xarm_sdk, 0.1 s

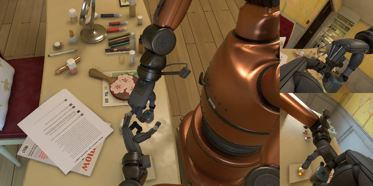R 451 179 974, -15 15 -98, 71 71 0, 15, tips 13 19 104, 13 56 105, 6 38 53, -9 36 47. L 451 181 965, -71 -71 0, -71 71 0, 61, tips 12 -2 104, 20 -76 106, 5 -76 106, -9 -34 54. Camera 507 545 1619, -6 -57 -82, -100 10 0
right.set_servo_cartesian([451.0, 179.0, 974.1, -179.8, -12.1, 134.8])
right.set_gripper_position(158)
right.move_thumb(12.8, 19.3, 104.2)
right.move_index(12.6, 55.7, 105.3)
right.move_middle(5.7, 38.0, 52.6)
right.move_ring(-9.0, 35.7, 46.8)
left.set_servo_cartesian([450.8, 180.6, 965.3, -95.9, -89.9, 140.8])
left.set_gripper_position(645)
left.move_thumb(12.5, -2.4, 104.4)
left.move_index(20.3, -76.0, 105.6)
left.move_middle(4.9, -76.2, 105.6)
left.move_ring(-8.6, -34.1, 53.9)

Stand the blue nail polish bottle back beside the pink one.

right.set_servo_cartesian([451.3, 179.1, 974.7, -179.8, -12.1, 134.8])
right.set_gripper_position(4)
right.move_thumb(13.8, 36.8, 99.7)
right.move_index(15.0, 38.6, 100.2)
right.move_middle(5.7, 37.2, 53.3)
right.move_ring(-9.1, 35.8, 46.7)
left.set_servo_cartesian([452.3, 182.6, 964.9, -98.1, -89.9, 143.0])
left.set_gripper_position(648)
left.move_thumb(12.6, -2.0, 103.9)
left.move_index(20.3, -75.8, 105.9)
left.move_middle(4.9, -76.1, 105.7)
left.move_ring(-8.6, -33.8, 55.3)
